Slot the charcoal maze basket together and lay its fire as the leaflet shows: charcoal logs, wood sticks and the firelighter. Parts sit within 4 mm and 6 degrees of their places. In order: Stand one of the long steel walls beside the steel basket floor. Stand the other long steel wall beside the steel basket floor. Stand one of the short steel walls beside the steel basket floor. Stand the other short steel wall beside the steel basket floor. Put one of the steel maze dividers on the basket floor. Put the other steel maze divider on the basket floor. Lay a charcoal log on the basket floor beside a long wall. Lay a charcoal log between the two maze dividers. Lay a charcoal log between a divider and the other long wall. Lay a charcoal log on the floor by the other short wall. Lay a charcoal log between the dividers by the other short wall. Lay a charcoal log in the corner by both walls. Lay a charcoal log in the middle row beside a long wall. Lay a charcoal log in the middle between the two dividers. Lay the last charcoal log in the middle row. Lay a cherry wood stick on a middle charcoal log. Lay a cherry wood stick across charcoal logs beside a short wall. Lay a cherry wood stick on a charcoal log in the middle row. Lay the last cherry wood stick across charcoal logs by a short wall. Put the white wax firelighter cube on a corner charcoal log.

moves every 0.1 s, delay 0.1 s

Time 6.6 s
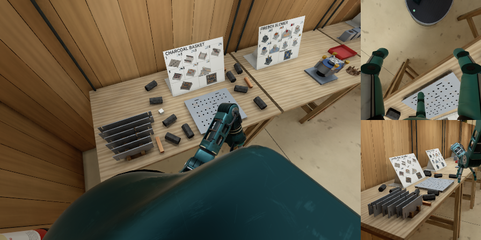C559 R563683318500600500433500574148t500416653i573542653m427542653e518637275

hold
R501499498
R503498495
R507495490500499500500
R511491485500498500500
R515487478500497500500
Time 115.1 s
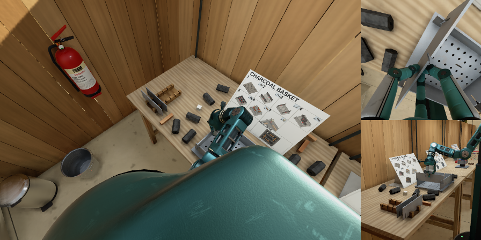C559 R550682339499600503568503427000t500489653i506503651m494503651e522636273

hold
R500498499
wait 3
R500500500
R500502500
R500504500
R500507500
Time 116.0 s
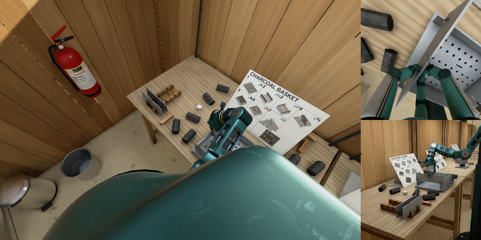C559 R550683339499600503568503427000t500489653i506503651m494503651e522636273

R500508499
R500508499
R500508500
R500510499
R501510499m525486479
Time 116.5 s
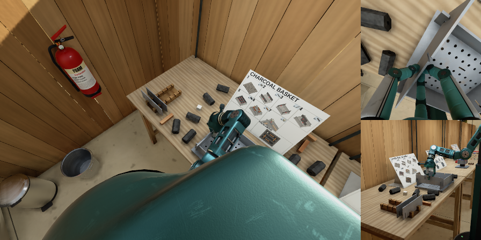C559 R550688339499600503568503427000t500489653i505503651m494503651e522636272

R501509499
R501507499
R500506498
R500505498
R500504498
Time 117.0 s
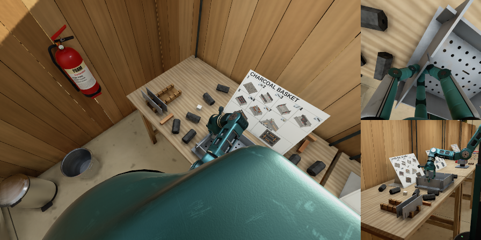C559 R550693339499600503568503427000t500489653i505503651m495503651e522637272

R501503499
R501502499
R500501498
R500502498
hold
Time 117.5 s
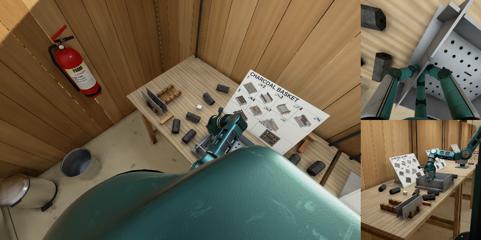C559 R550695339499600504568503427000t500489653i505503651m495503651e522637272

hold
Rt500514493i486492491m513492491
R500500499t500501500i499500500m501500500
Rt500499500i501500500m499500500
R500500499t500499500i501501500m499501500
Rt500499499i501501499m499501499
Rt500498499i502501499m498501499
Rt500493498i508504500m492504500
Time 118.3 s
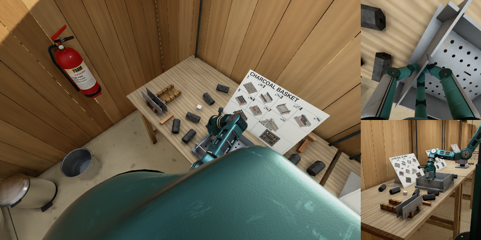C559 R550694339499600503568503427006t500485654i508505652m492505651e522637272

Rt500490498i511506500m490506501
Rt500494499i509505501m491505502
Ri506503501m494503501
R500496500
R500492500t500501500
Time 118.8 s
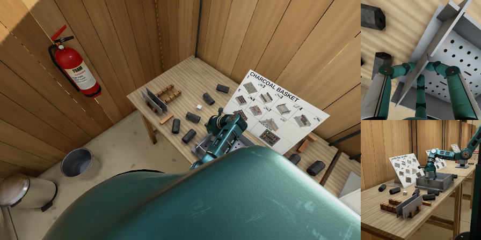C559 R550694339499600503568503427027t500477652i519511652m482511652e522637272

R500485500
R500478499
R502475496500503500500
R505476492500506500500
R507482486500509500500
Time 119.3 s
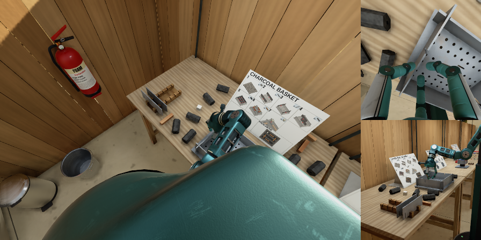C559 R551684337499600504565503424027t500478652i519511652m481511652e522637271

R508488482499512500500
R510494479499515501500
R511498478499516501500
R511499478500516500500
R511499477500516500500
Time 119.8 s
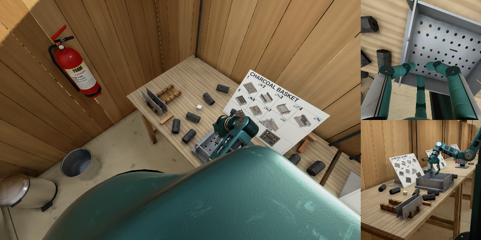C559 R556680327499600503543503410027t500478652i519511652m481511652e519641263

R511499477499517500500
R511499478499517500500
R512500478499516500500
R512500477499516500500
R512499478499516500500
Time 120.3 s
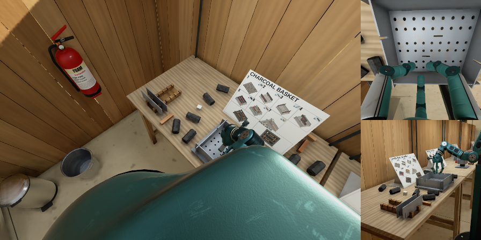C559 R562680315500600502514502401027t500478652i519511652m481511652e516643256

R511499477499516500500
R512499477500517500500
R511500477500517500500
R511499477499516500500
R511499477499516500500
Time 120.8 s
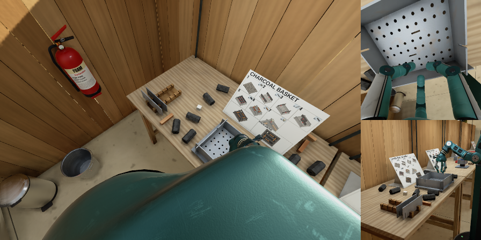C559 R568679303500600502484502401027t500478652i519511652m481511652e513645251

R512499477499516500500
R511499478499516500500
R511499478499516500500
R511500478499517500500
R511500477499517500500
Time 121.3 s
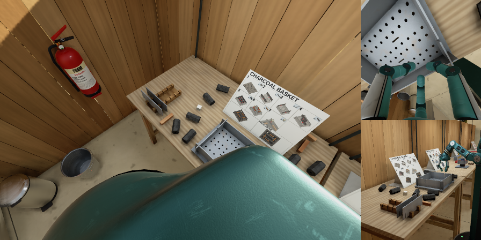C559 R574679291500600501456501410027t500478652i519511652m481511652e511646247

R511499477499516499500
R511499477499516499500
R511499479499515500500
R510499482500513500500
R508499485500511500500
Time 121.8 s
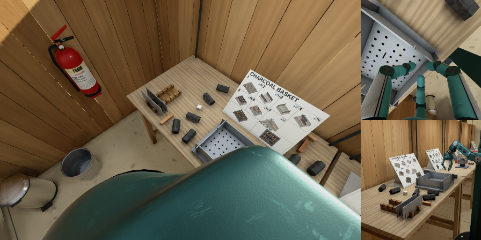C559 R579678280500600501433500426027t500478652i519511652m481511652e511646245

R505500489499508500500
R503500494499505500500
hold
R500499499
hold
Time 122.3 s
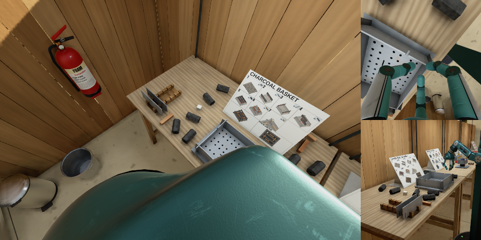C559 R581678276500600500427500432027t500478652i519511652m481511652e511646244

R500500500
hold
B503500500
B508500500
B515500500
B522500500
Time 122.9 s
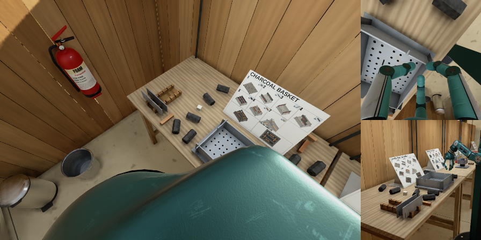C559 R580678277500600500427500432027t500478652i519511652m481511652e509646246

B529500500
B535500500
B541500500
B547500500
B552500500
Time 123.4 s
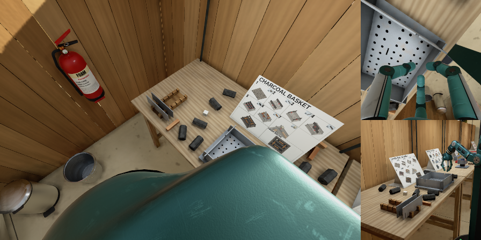C559 R581678277500600500427500432027t500478652i519511652m481511652e508646247

B556500500
B561500499
B565500499
B568500499
B571500500
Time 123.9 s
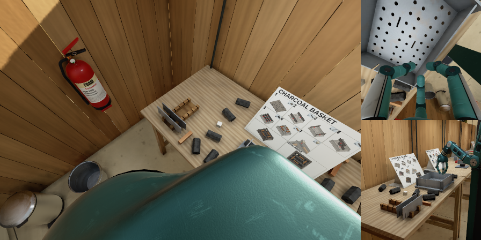C559 R581678276500600500427500432027t500478652i519511652m481511652e508646247

B573500500
B575500500
B576500500
B576500500
B575500500
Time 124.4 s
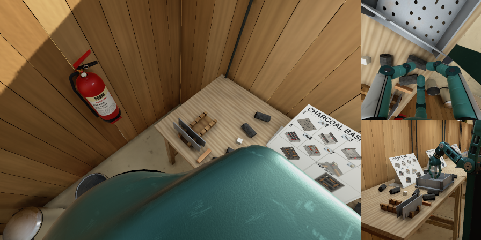C559 R581678276500600500427500432027t500478652i519511652m481511652e508646247

B575500499
B574500499
B571500500
B568500500
B565500500
